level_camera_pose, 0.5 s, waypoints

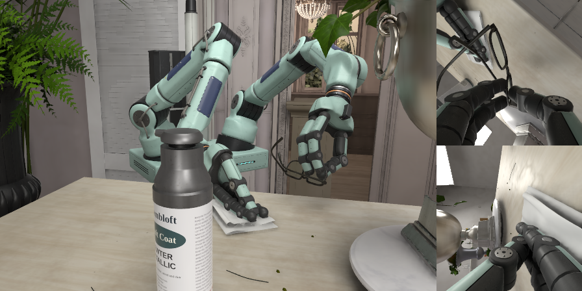R 69 254 649, 54 25 -80, -14 97 21, 0, tips 0 24 175, 15 21 190, -15 20 190. L 215 204 703, -35 71 -61, 78 58 23, 0, tips 0 10 177, 15 -12 178, -15 -13 178. Camera 294, 0 22 98, 100 0 0
R517564412554525420486597521000t500500500i500500500m500500500 L554551426465571439578558523000t500500500i500500500m500500500

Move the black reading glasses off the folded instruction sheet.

R517560412554524420486597520000t500522485i500462488m500469491 L565553423475574438576555535000t500494498i500505498m500505498
